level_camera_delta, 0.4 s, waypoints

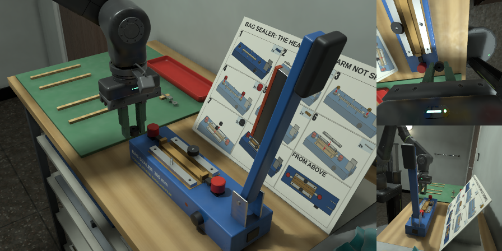R -110 466 687, 0 100 0, -84 0 -55, 23. Base. Camera 571, 0 55 83, 100 -1 0

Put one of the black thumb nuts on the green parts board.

R467507526500550501477
